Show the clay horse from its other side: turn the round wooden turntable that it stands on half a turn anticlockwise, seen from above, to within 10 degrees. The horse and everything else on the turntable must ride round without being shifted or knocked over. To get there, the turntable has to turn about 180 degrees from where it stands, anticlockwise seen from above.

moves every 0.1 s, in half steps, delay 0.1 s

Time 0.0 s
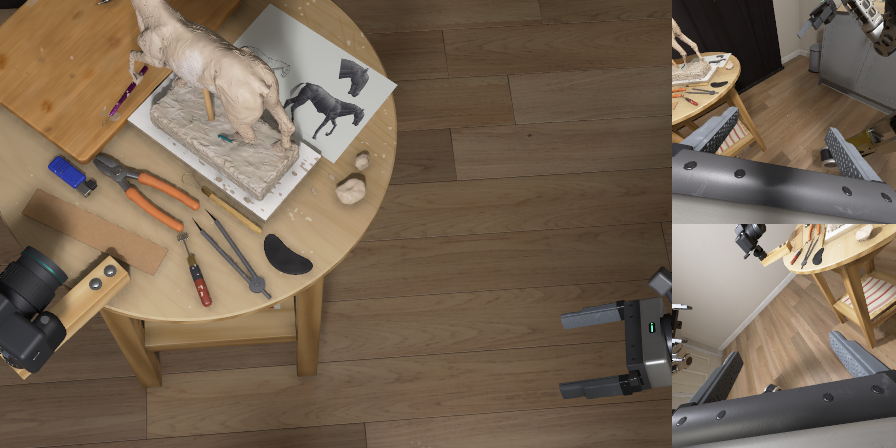C568 R583824342411545497519544588110e658846295 L502814266550543575569532435110e471842174

hold
R500504500 L500504500
R500516500e500516500 L500516500e500516500
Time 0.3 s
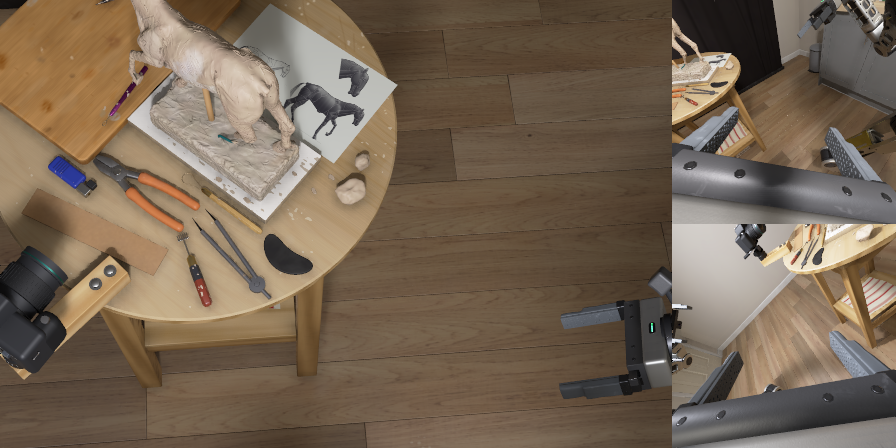C568 R583824342411545497519544588110e658846295 L502814266550543575569532435110e471842174

R500534500e500534500 L500534500e500534500
R500546500e499544497 L500546500e501546498
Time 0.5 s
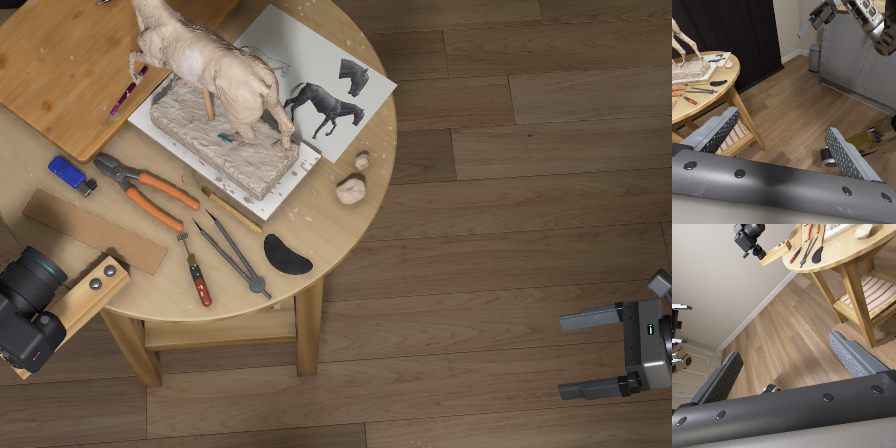C568 R583826342411545497519544588110e658848295 L502817266550543575569532435110e471843174

R500550500e498546495 L500550500e505546496
R500546500e499544497 L500546500e502544497
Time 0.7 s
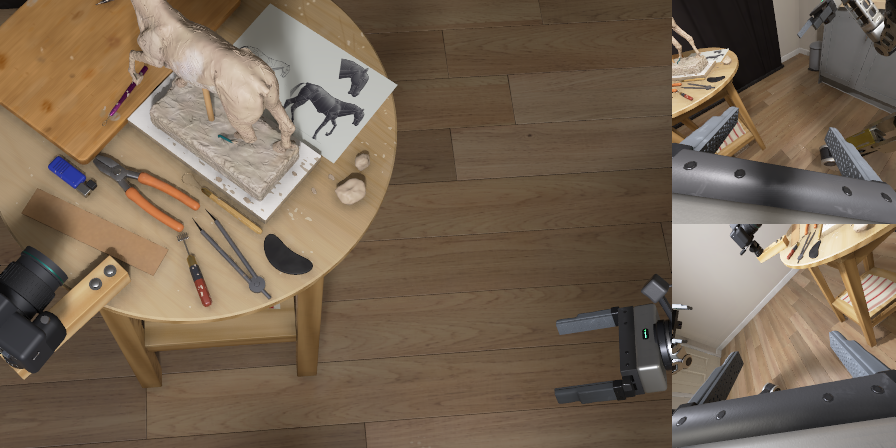C568 R583832342411545497519544588110e658852295 L502822266550543575569532435110e471848173

R500542500e500542500 L500542500e500542500
R500540500e500540500 L500540500e499540502
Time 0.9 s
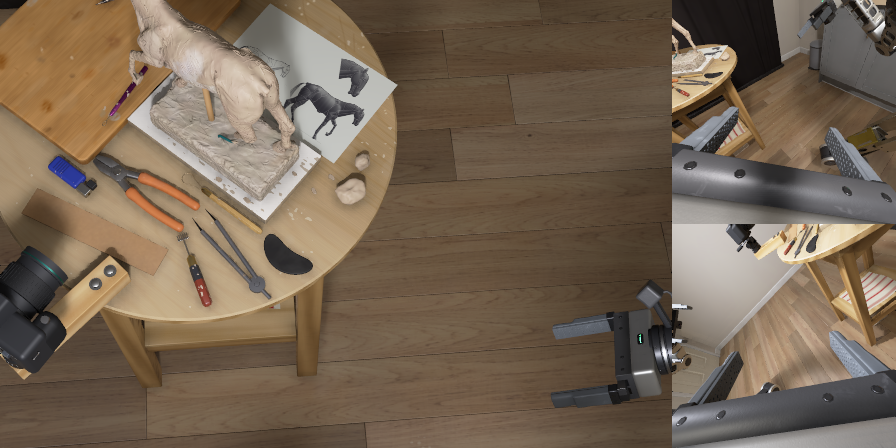C568 R583838342411545497519544588110e658860294 L502828266550543575569532435110e471855173

R500542500e500540500 L500540500e500540500
R500540500e500540500 L500540500e500540500
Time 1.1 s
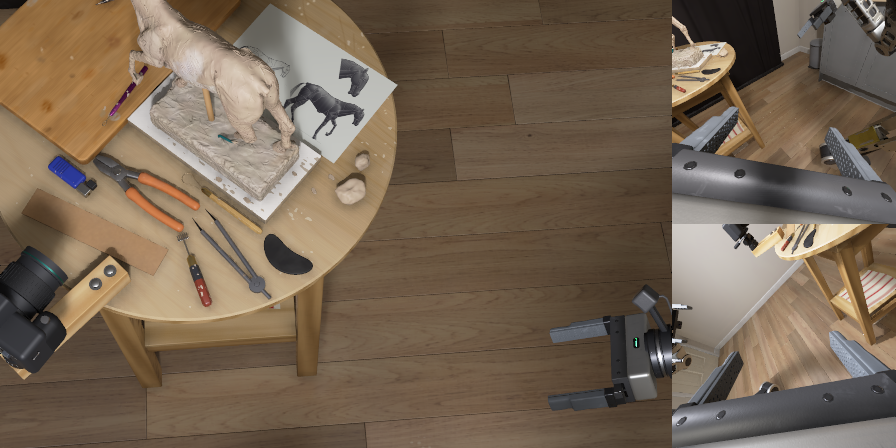C568 R583841342411545497519544588110e658862294 L502831266550543575569532435110e471857173

R500534500e501538503 L500536500e496538503
R500522500e502530508 L500524500e493530508
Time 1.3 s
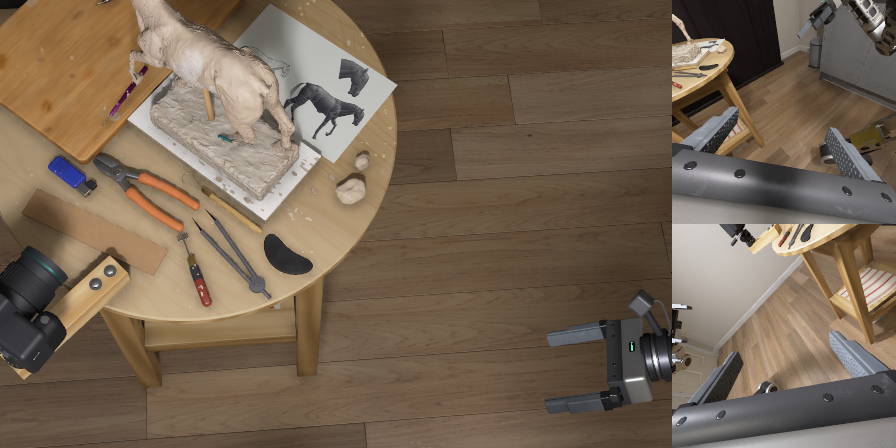C568 R583846342411545497519544588110e658868295 L502837266550543575569532435110e471864173

hold
hold
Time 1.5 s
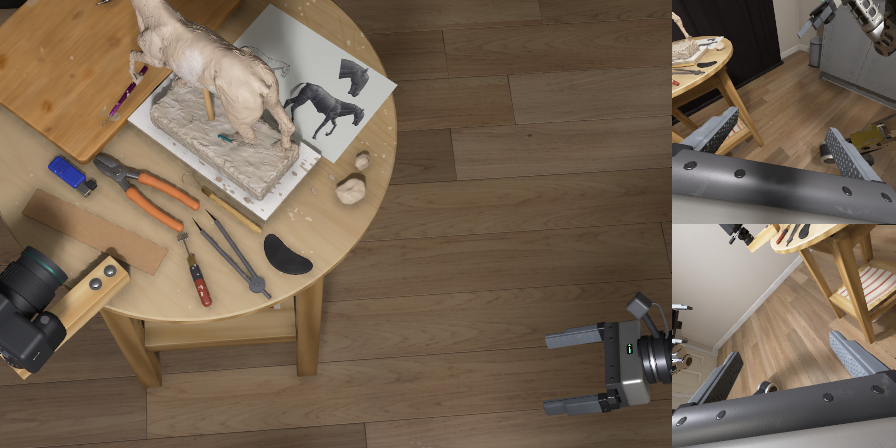C568 R583848342411545497519544588110e658870295 L502838266550543575569532435110e471865174

hold
hold
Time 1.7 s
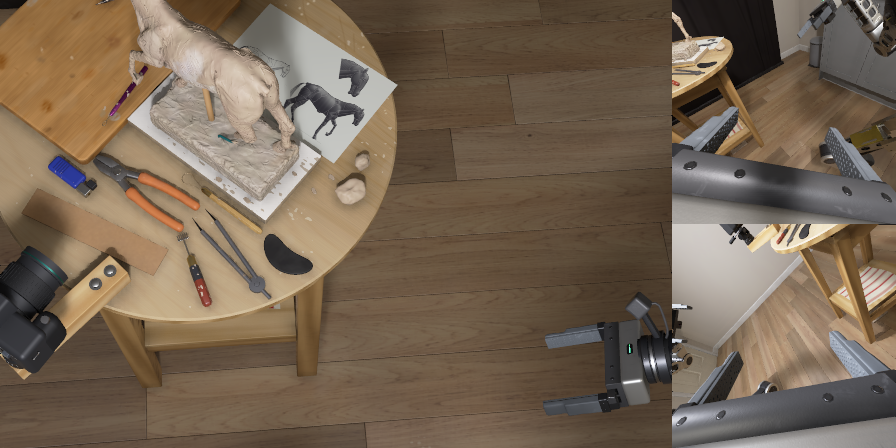C568 R583847342411545497519544588110e658870296 L502838266550543575569532435110e471866174

hold
Re506496497
Re519480490
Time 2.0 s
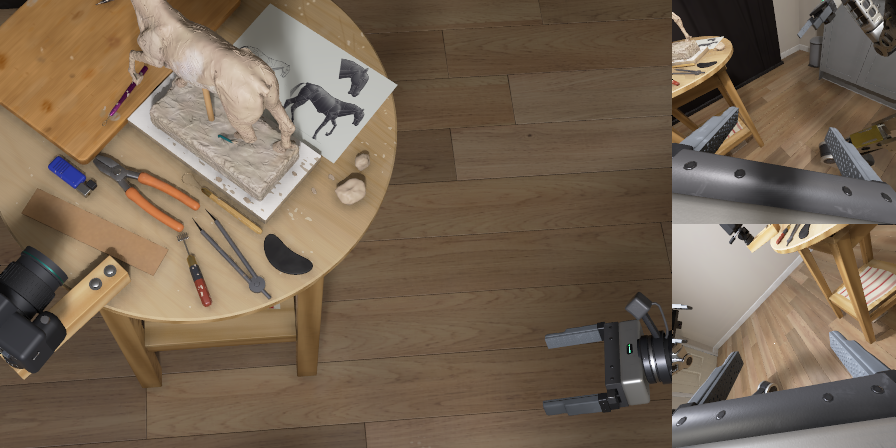C568 R583847342411545497519544588110e658870295 L502838266550543575569532435110e471866174

Re531464485
Re535458483
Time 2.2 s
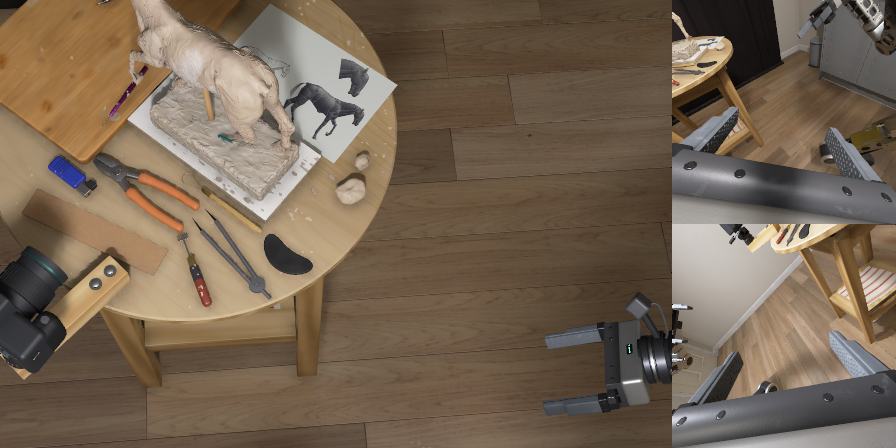C568 R583847342411545497519544588110e660868295 L502838266550543575569532435110e471866174

Re532456484
Re529454484
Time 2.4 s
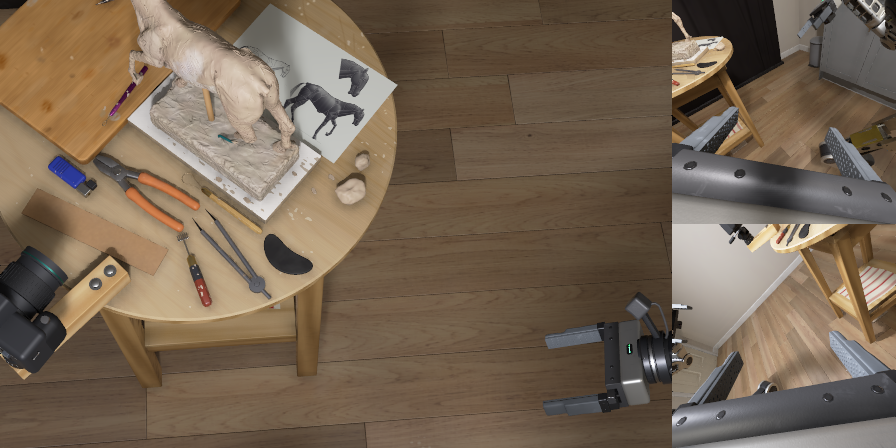C568 R583847342411545497519544588110e665861292 L502838266550543575569532435110e471866174

Re527456485
R495504502499500502460e520464493
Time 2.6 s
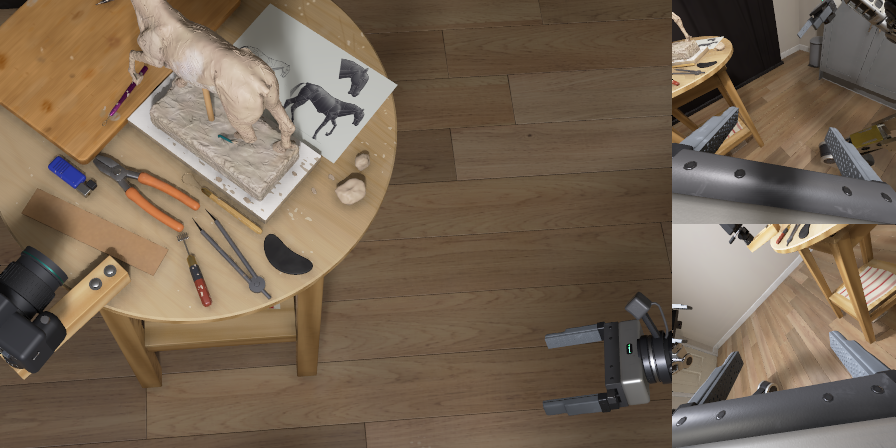C568 R583847342411545497519544588110e668856291 L502838266550543575569532435110e471866174

R474510506495502504460e503494506
R449516508491504509460e483526522
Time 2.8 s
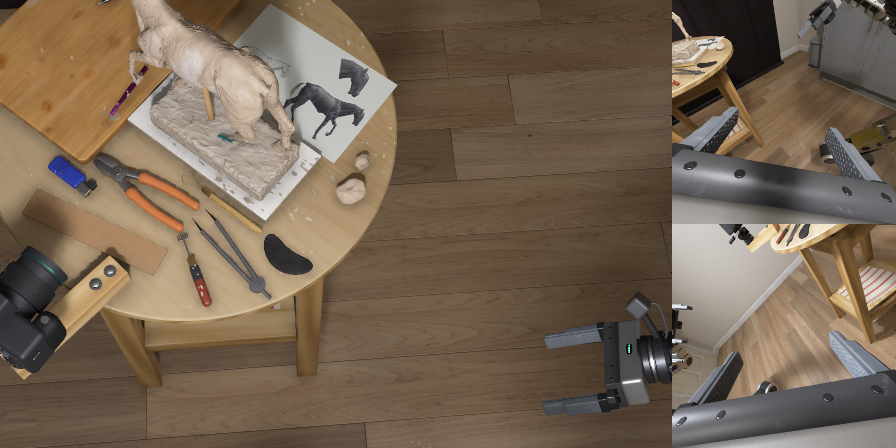C568 R583848342411545496519544588108e669854290 L502838266550543575569532435110e471866174

R431520512489506515487e469542531
R418522516487508518500e471532534
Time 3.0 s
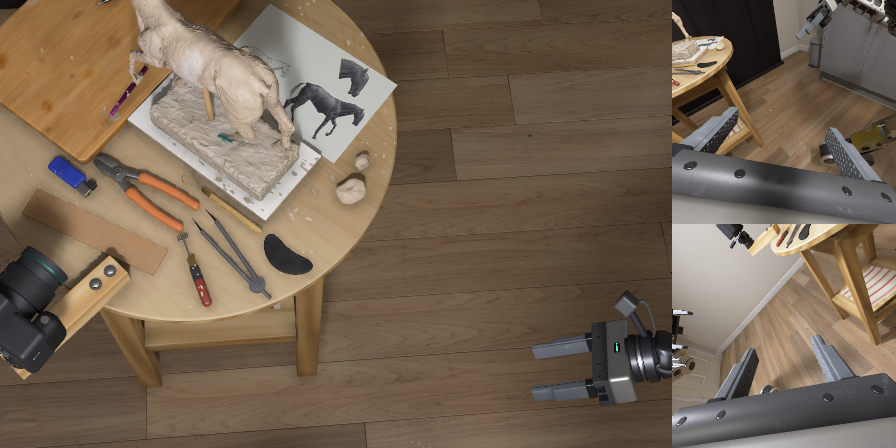C568 R578849343409542496519548586068e667856293 L502838266550543575569532435110e471866174

R405524518485508519500
R399528517482510520500
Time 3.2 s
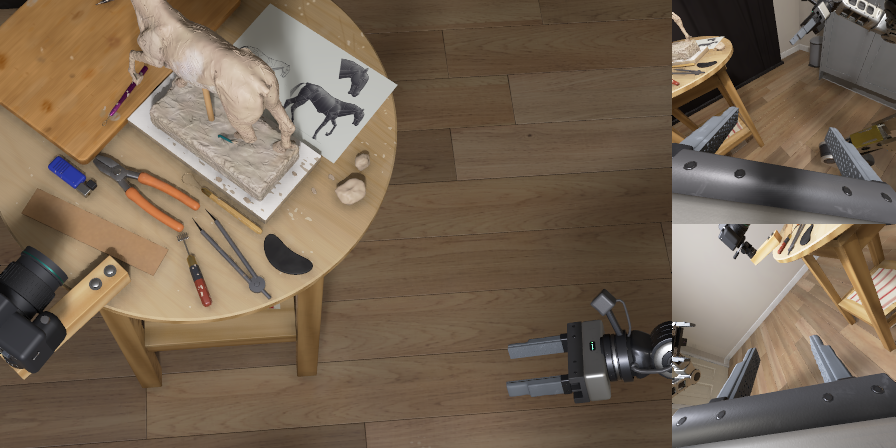C568 R566852345406534497517554582064e663861299 L502838266550543575569532435110e471866174

R397532516481514521500
R400532515482518524500
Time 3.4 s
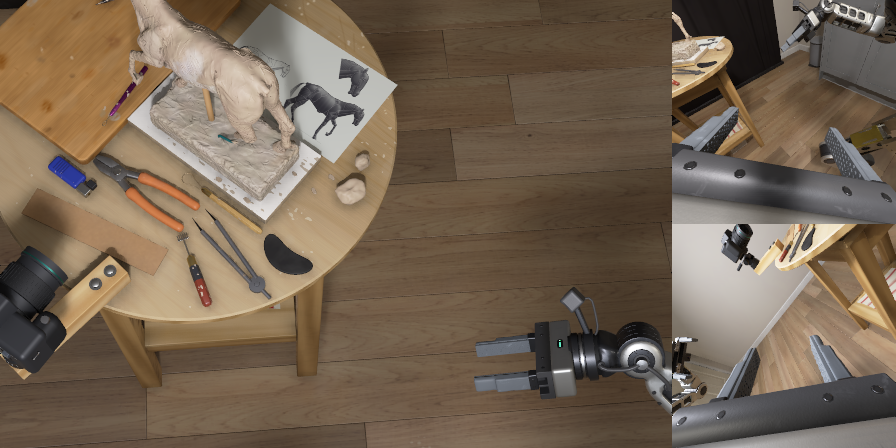C568 R558855346404529498516559579064e662861302 L502838266550543575569532435110e471866174

R406530509482522524500
R416526503481522521500
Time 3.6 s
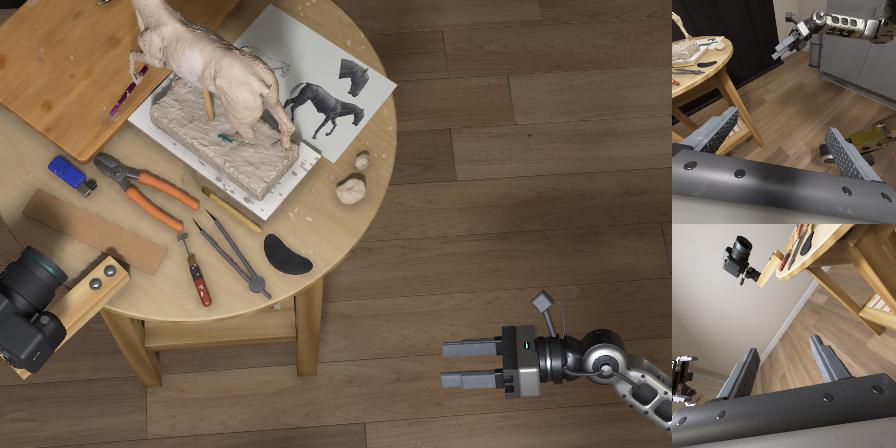C568 R547858348402520502515566574064e659862307 L502838266550543575569532435110e471866174

R432518499482522520500e482478548
R445512496485522519500e489438569
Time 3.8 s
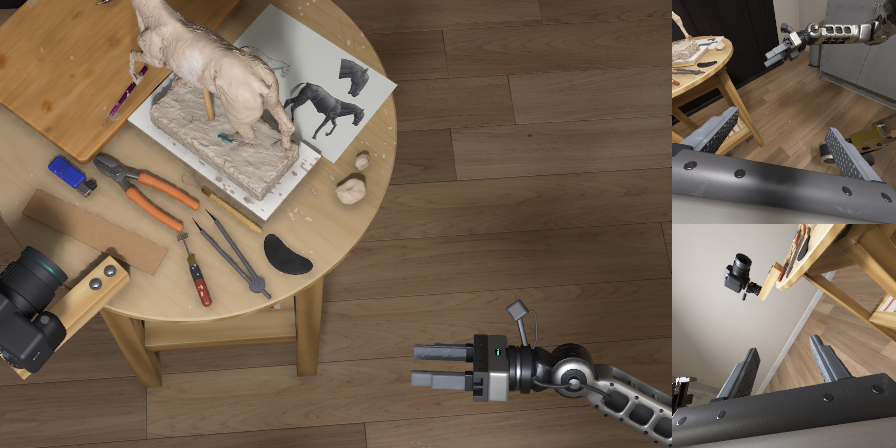C568 R537861348401512508515572568064e655863311 L502838266550543575569532435110e471866174

R452506491487518515500e478398596
R463504497486518513500
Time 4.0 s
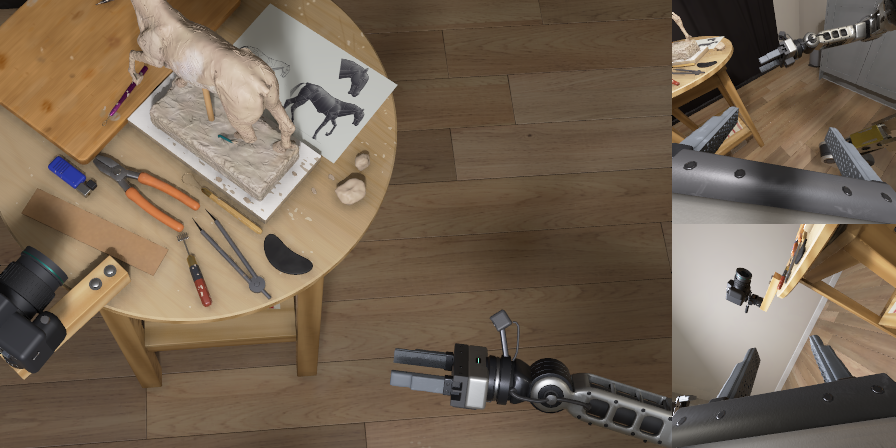C568 R531862348401506516514577562064e654857318 L502838266550543575569532435110e471866174

R471504502487520511500
R466504504485524510500
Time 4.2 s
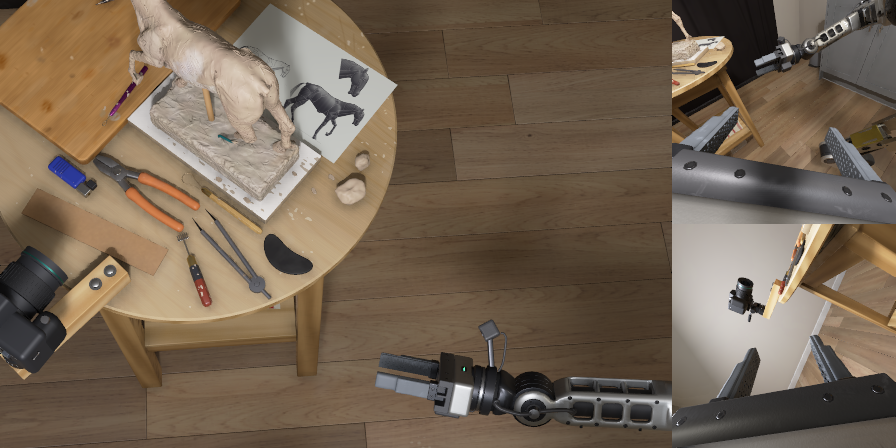C568 R526863347403501523515582556064e649847330 L502838266550543575569532435110e471866174

R452506500482526511500
R438506500481526510500
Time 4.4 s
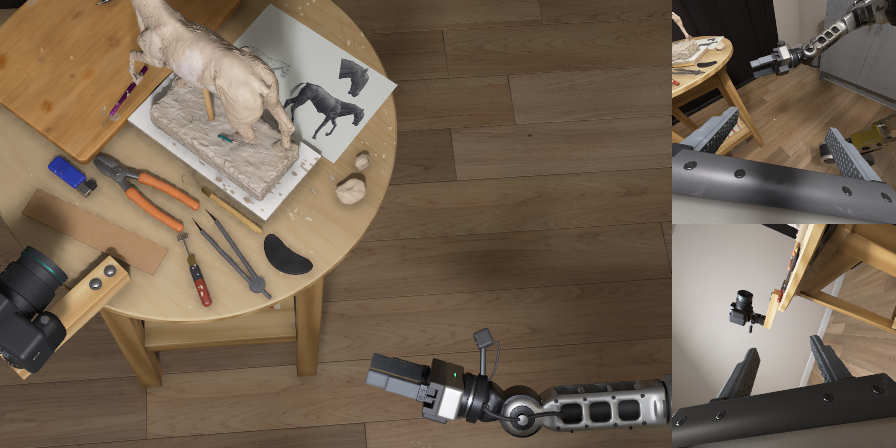C568 R522863348405499532516585549064e643854331 L502838266550543575569532435110e471866174

R431508505479528509500
R424506508478528511500
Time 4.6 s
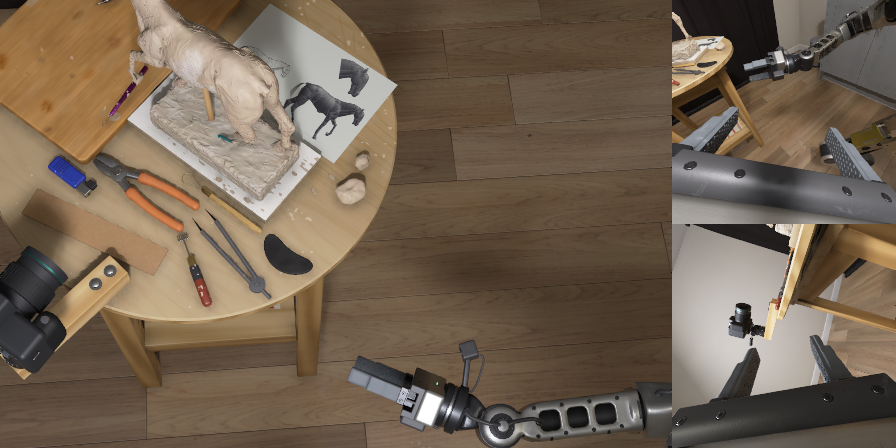C568 R516864348408498540517589543064e639859331 L502838266550543575569532435110e471866174

R416502510477526512500
R409496511479526513500
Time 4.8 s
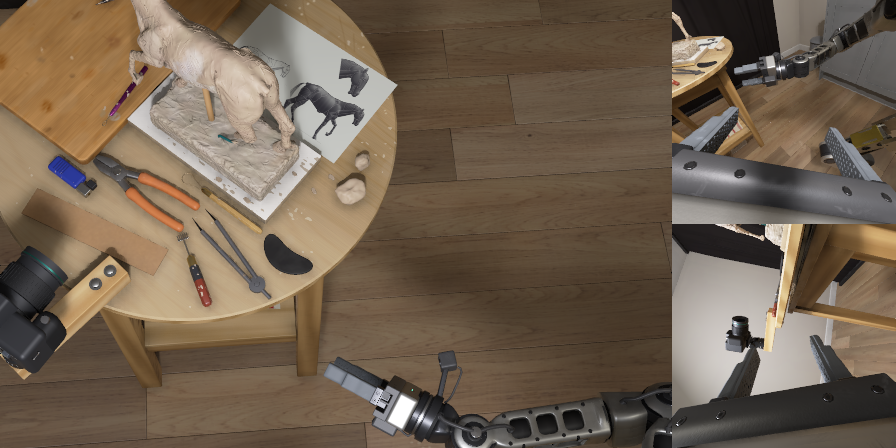C568 R508864349413498549517592534064e628869330 L502838266550543575569532435110e471866174

R406490509478526515500
R403486510480526516500
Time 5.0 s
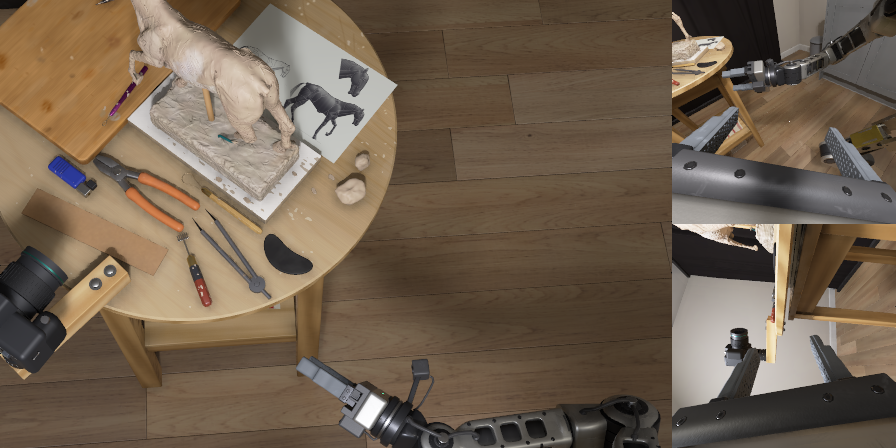C568 R498864350418498558516596525064e614877328 L502838266550543575569532435110e471866174

R398486509481526517500
R396486513481526517500
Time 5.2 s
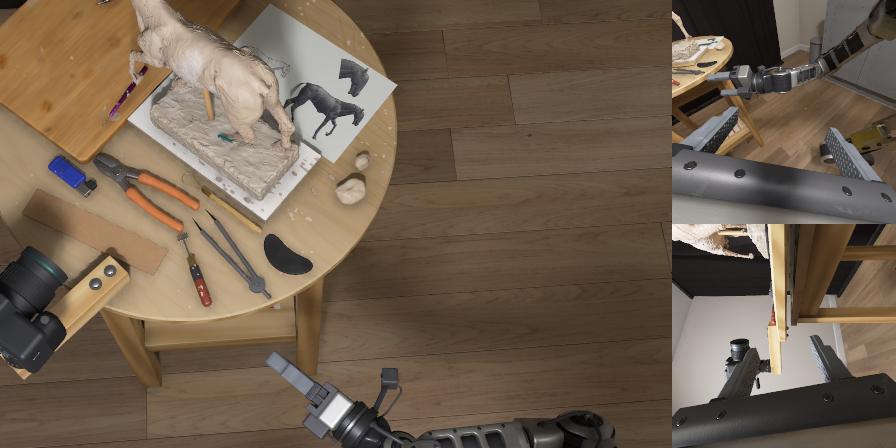C568 R488862351424499565512598516064e599882323 L502838266550543575569532435110e471866174

R398486518482524515500
R405490529486520513500
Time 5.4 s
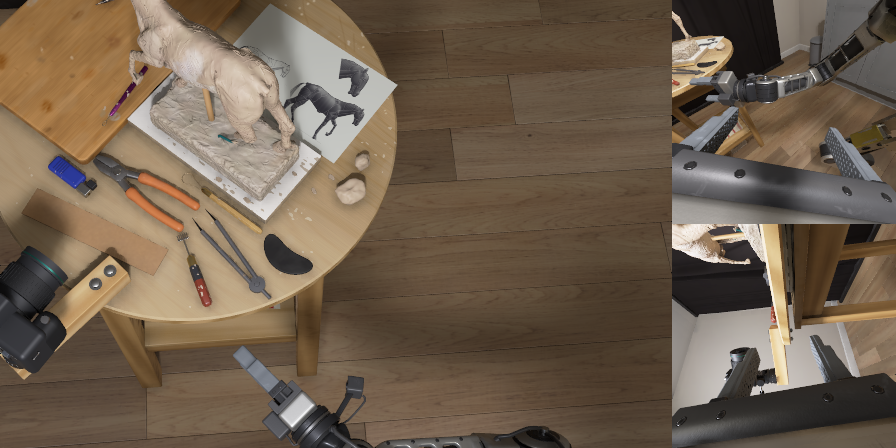C568 R473860352432499574506600506064e576882315 L502838266550543575569532435110e471866174

R414496543490516510500
R428500554494510506500
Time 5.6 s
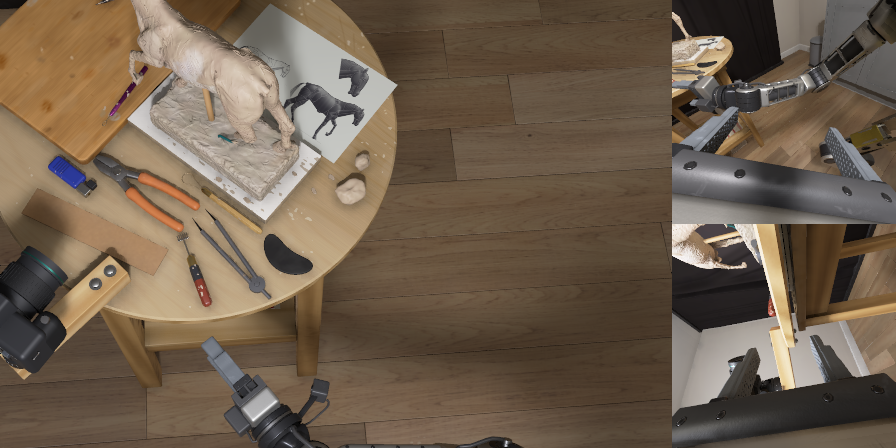C568 R463859356438500578502600502064e564878312 L502838266550543575569532435110e471866174

R444500558498506503500
R461502554
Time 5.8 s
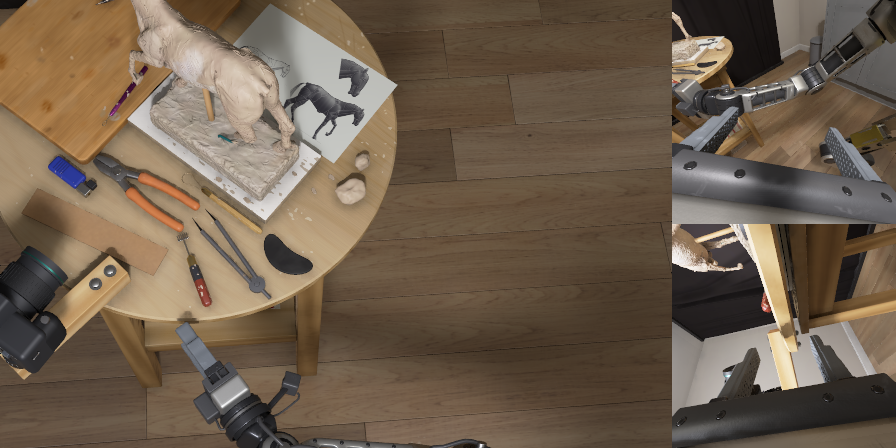C568 R457859360440500580500600500064e560875311 L502838266550543575569532435110e471866174

R473504544
R486504533
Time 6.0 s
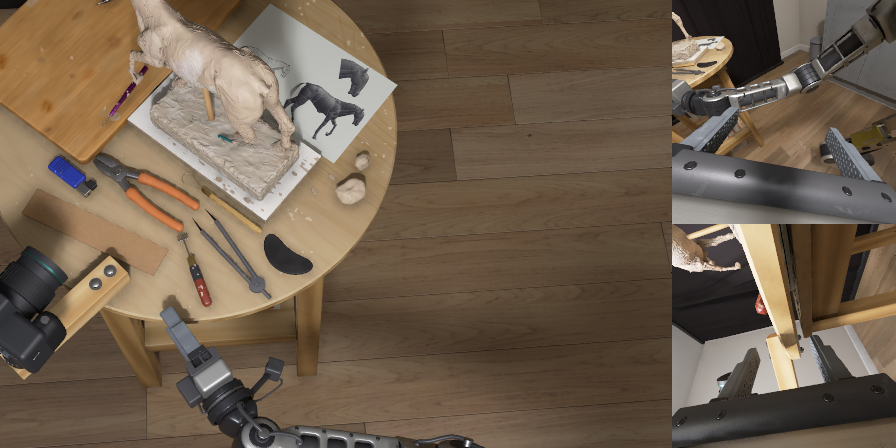C568 R451859366441500581500600500064e554868312 L502838266550543575569532435110e471866174

hold
R500502504
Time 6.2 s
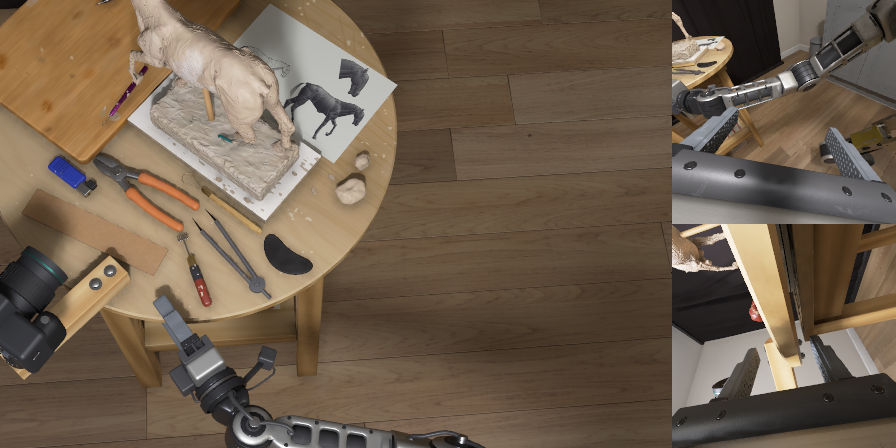C568 R450859369441500581500600500064e553868312 L502838266550543575569532435110e471866174

hold
hold
hold
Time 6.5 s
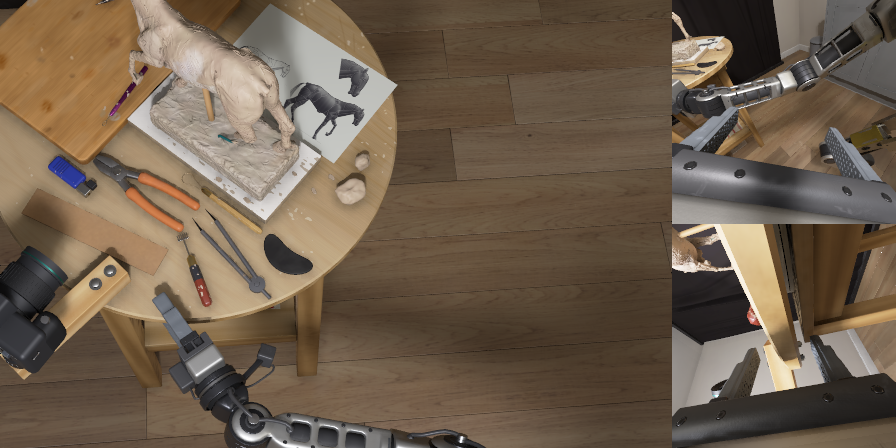C568 R450859369441500581500600500064e553867313 L502838266550543575569532435110e471866174

R502510505
R501518507
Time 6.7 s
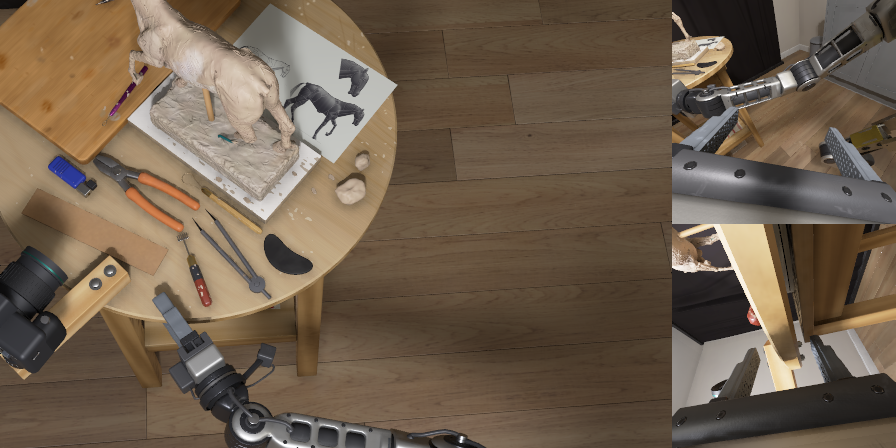C568 R450860370441500581499600500064e553867313 L502838266550543575569532435110e471866174

R500514504
R500504500
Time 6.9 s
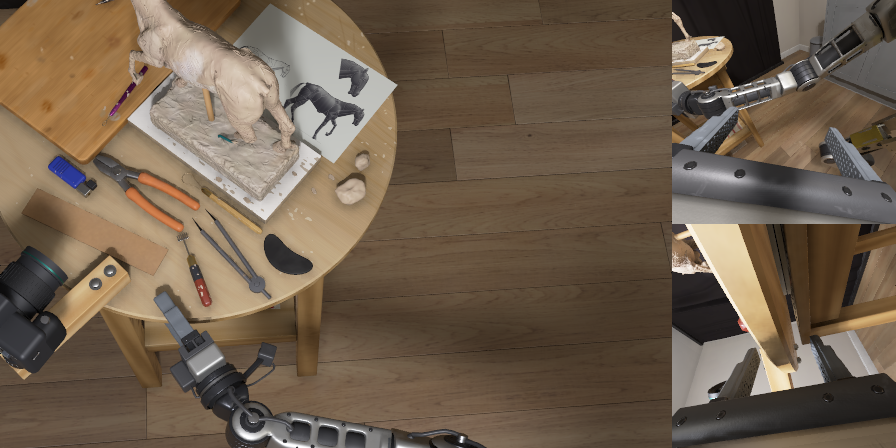C568 R450862370441500581500600500064e553867313 L502838266550543575569532435110e471866174

hold
hold
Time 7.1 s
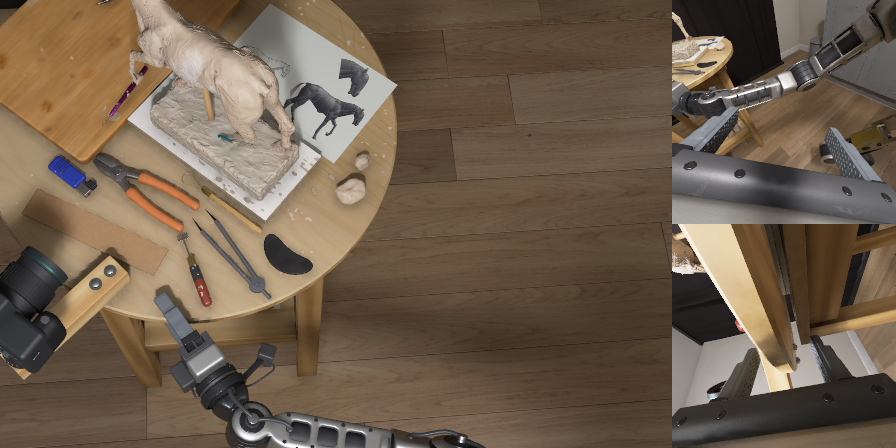C568 R450862370441500581500600500064e553868312 L502838266550543575569532435110e471866174

R500500500500502500460
R500500500500500500460
R500500500500500500460
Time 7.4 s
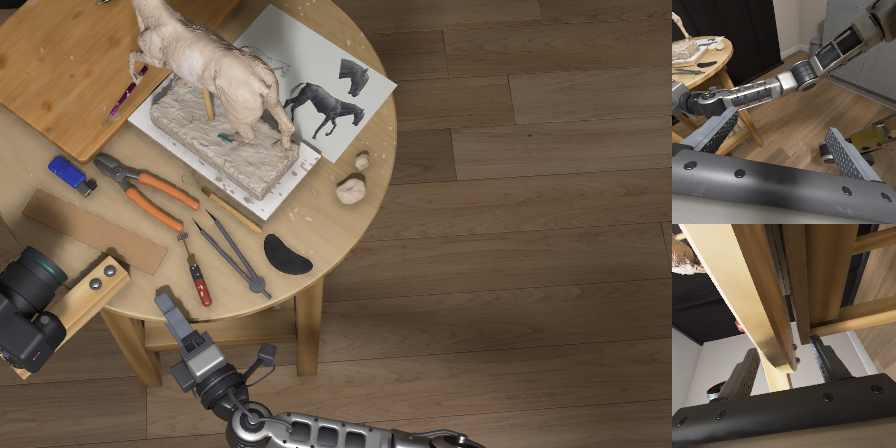C568 R450862370441500581500600500056e553867312 L502838266550543575569532435110e471866174

R502500501500500500475
hold
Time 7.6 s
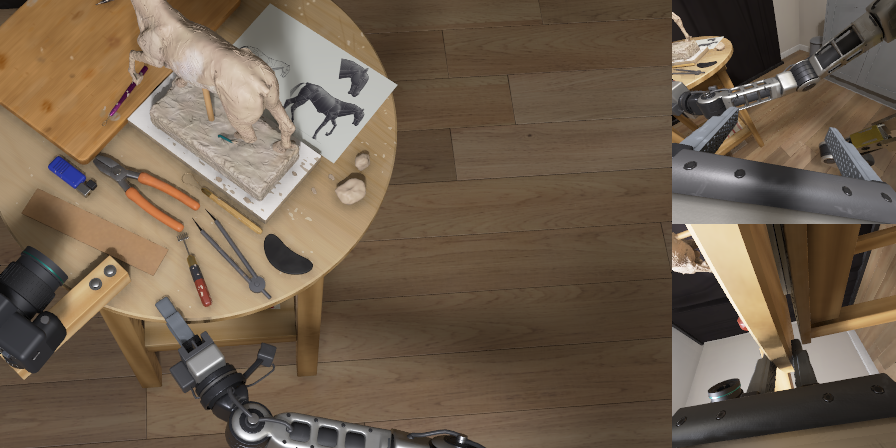C568 R450861370441500581500600500020e553867312 L502838266550543575569532435110e471866174

hold
R502504501
R513504501500500500500
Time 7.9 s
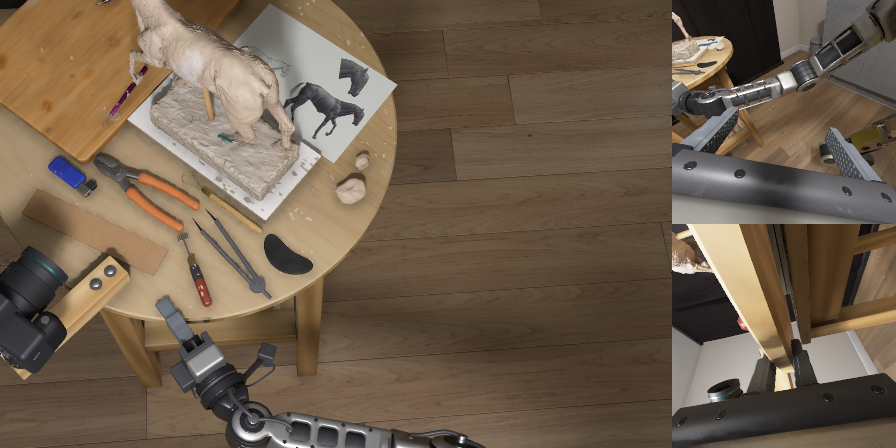C568 R450861370441500581500600500020e553867312 L502838266550543575569532435110e471866174

R528504500500498500500
R543504501500496500500
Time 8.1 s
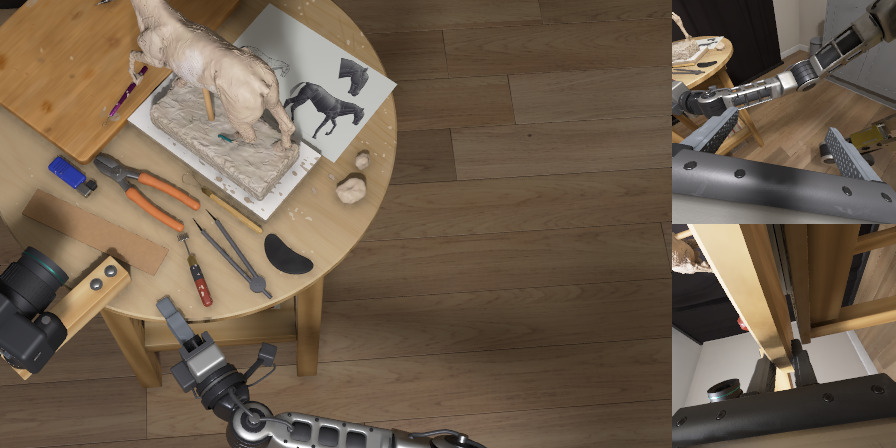C568 R452861370440500580500600500020e557870314 L502838266550543575569532435110e471866174

R554504503500496500500
R568504506500496500500
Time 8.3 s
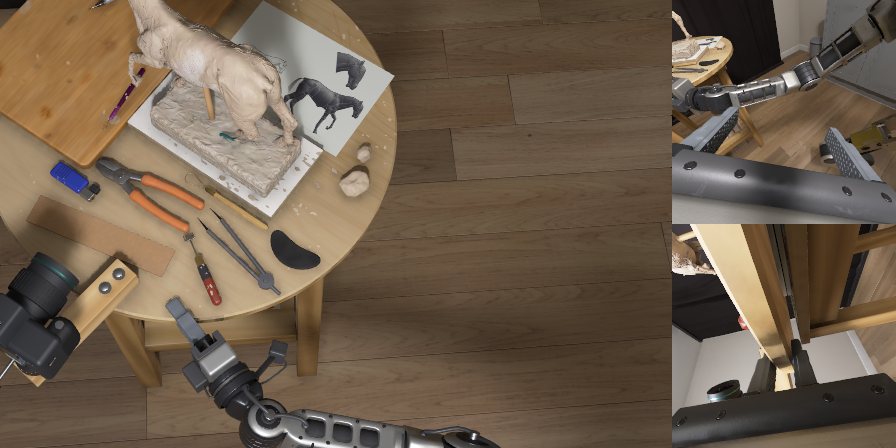C568 R455861370437500578500600500020e560872315 L502838266550543575569532435110e471866174

R578504512500496500500
R589506518500494500500e593524534
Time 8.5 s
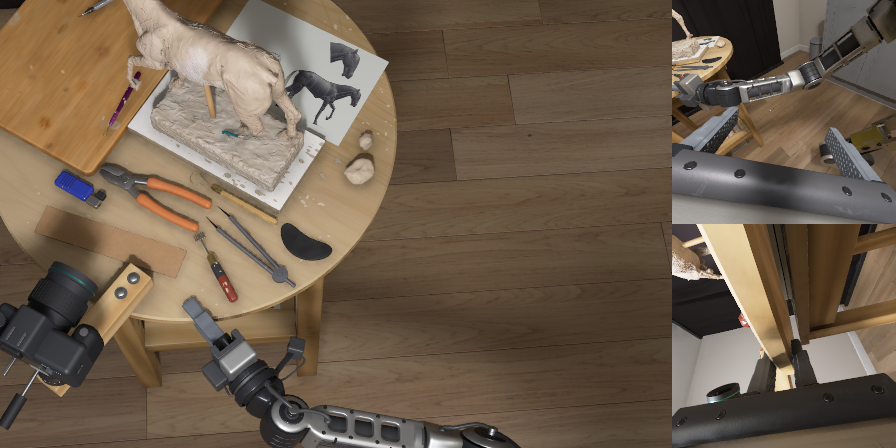C568 R461861370435500576500600500020e567876318 L502838266550543575569532435110e471866174

R595506526500494500500e602514539
R598504534500494500500e606502536
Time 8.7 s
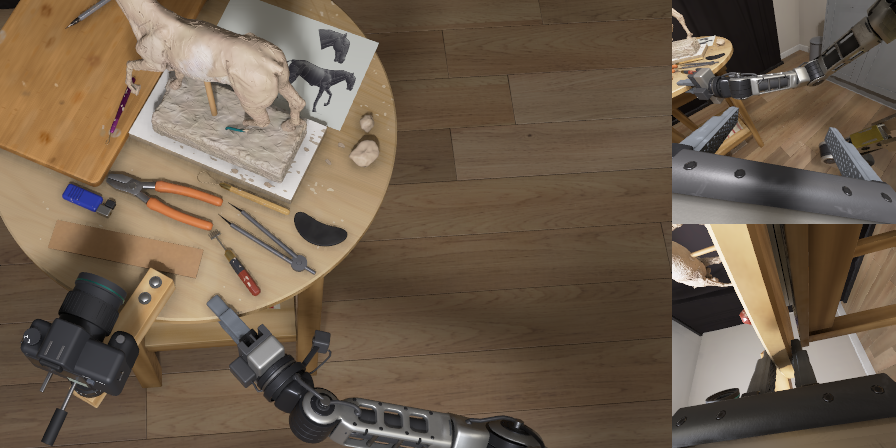C568 R473861372431500572500600500019e584879324 L502838266550543575569532435110e471866174

R595504539500492500500
R593504547500492500500
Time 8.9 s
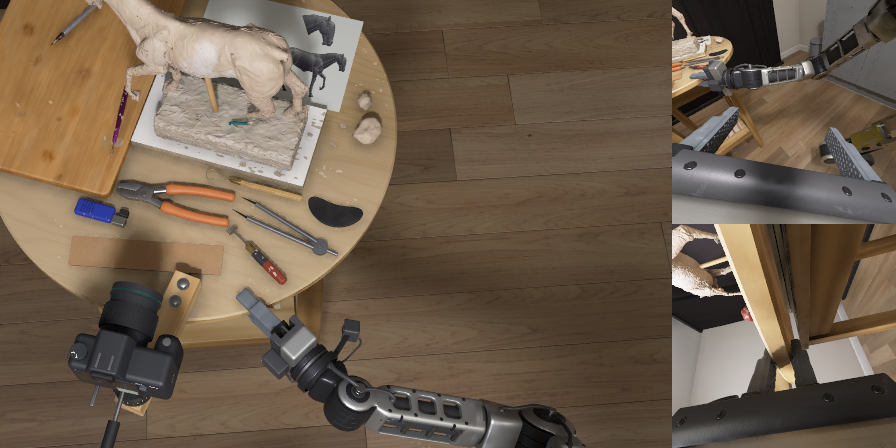C568 R483861375427500569500600500020e596877328 L502838266550543575569532435110e471866174

R591504554500492500500
R587504562500492500500
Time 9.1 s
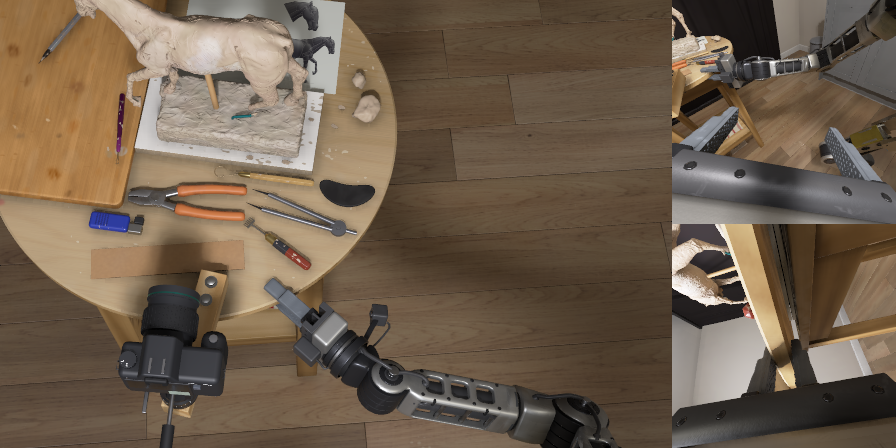C568 R493861380424500564500600500020e607874332 L502838266550543575569532435110e471866174

R582504567500494500500
R575504574500494500500
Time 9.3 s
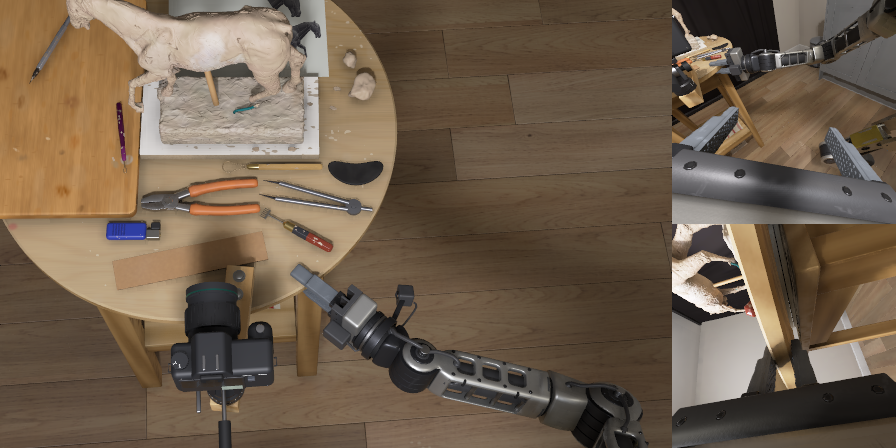C568 R499861384421500561500600500020e612872333 L502838265550543575569532435110e471866174

R571504579500492500500
R565504585498492499500
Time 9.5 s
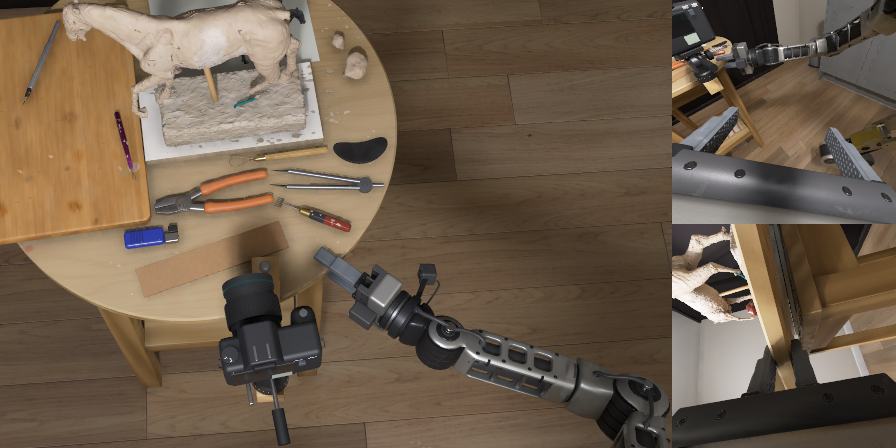C568 R507861391418499558500600500020e620867334 L502838265550543575569532435110e471866174

R558504588500494500500
R548504582500496500500
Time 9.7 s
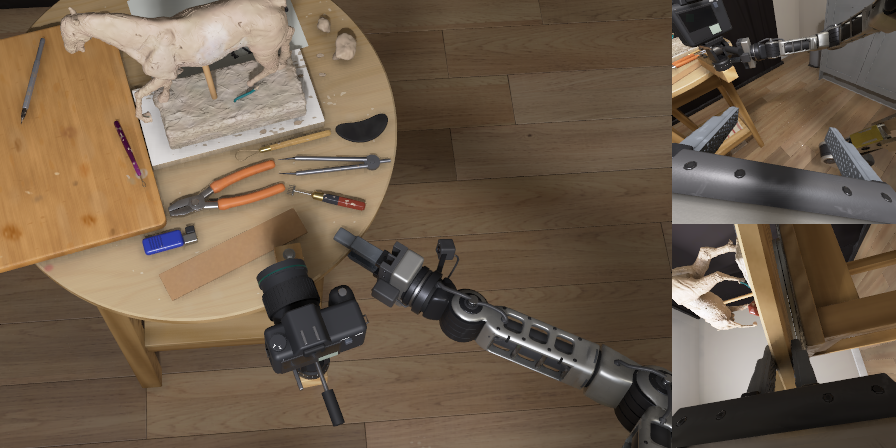C568 R516861401415500552500600500019e626860337 L502838265550543575569532435110e471866174

R538504576500496500500
R527504563500496500500
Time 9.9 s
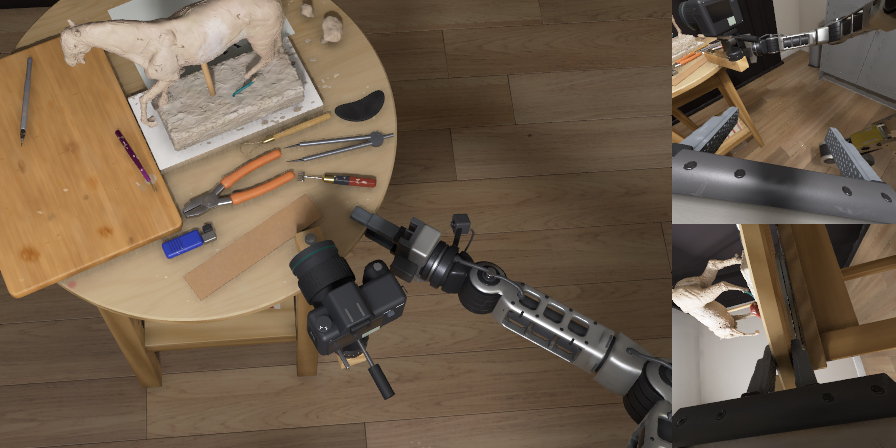C568 R520861407414500550500600500019e626859338 L502838265550543575569532435110e471866174

R520504555500498500500
R513504542500498500500
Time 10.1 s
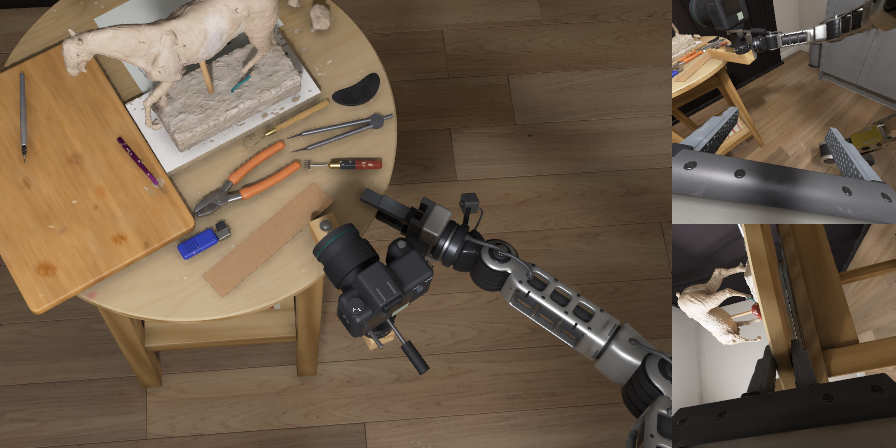C568 R523861415412500547500600500020e624855340 L502838265550543575569532435110e471866174

R508504530
R504504518
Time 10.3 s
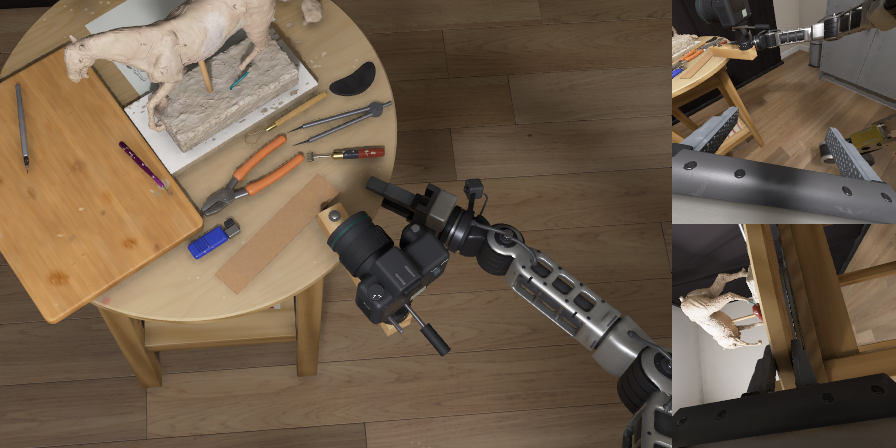C568 R525861419411500545500600500020e622854341 L502838266550543575569532435110e471866174

hold
hold
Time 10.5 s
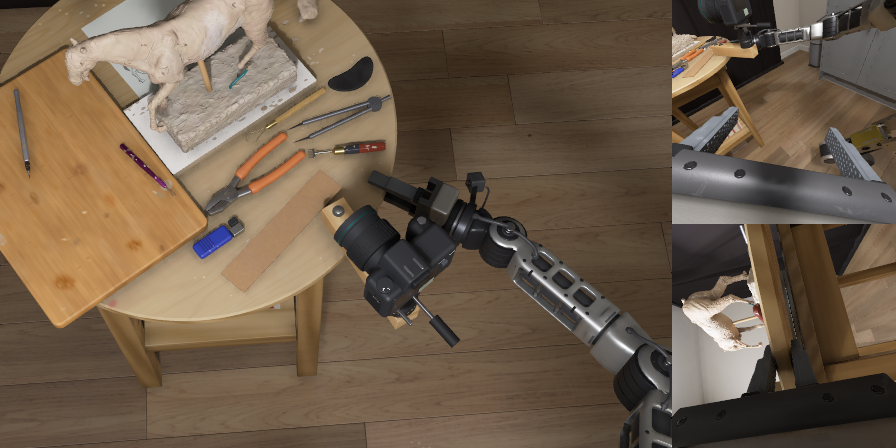C568 R525861420411500545500600500020e622854342 L502838265550543575569532435110e471866174

hold
R500502500500500500500
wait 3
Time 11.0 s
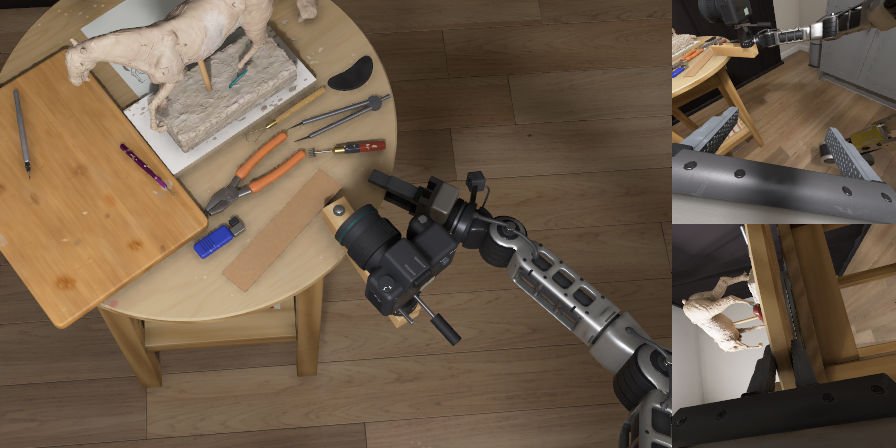C568 R525861420411500545500600500020e622854342 L502838266550543575569532435110e471866174

R500502500500500500534
hold
hold
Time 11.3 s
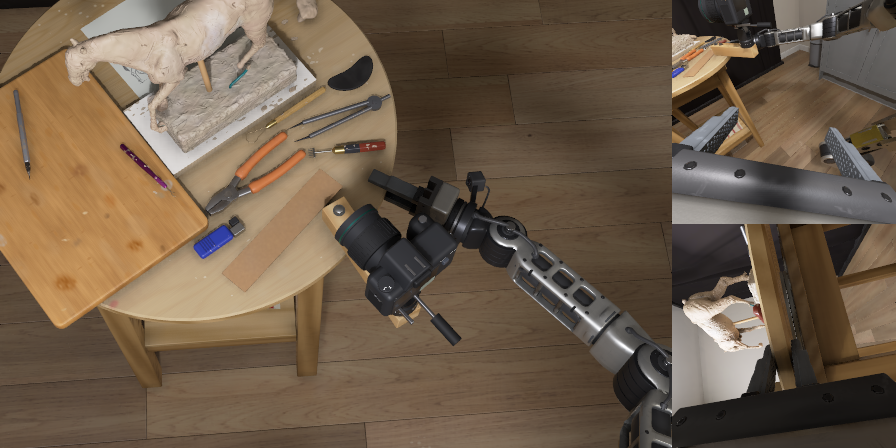C568 R525862420411500545500600500034e622854341 L502838266550543575569532435110e471866174

R500498500
hold
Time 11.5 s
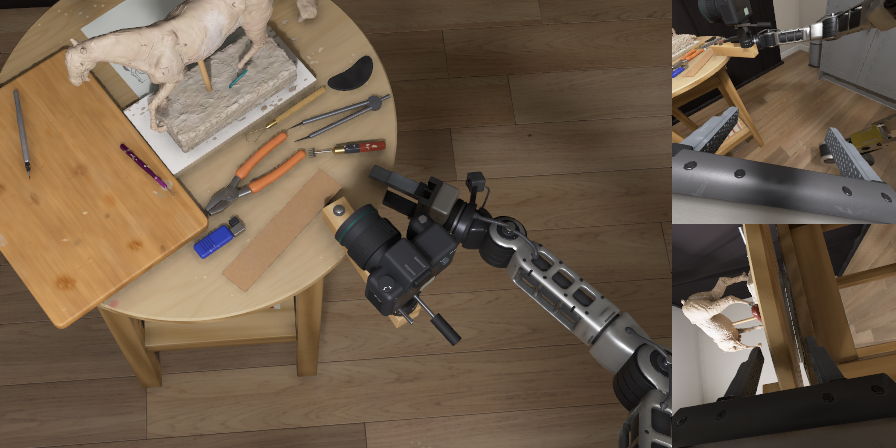C568 R525862420411500545500600500054e622854341 L502838266550543575569532435110e471866174

R500498500500502500500
Re498512495
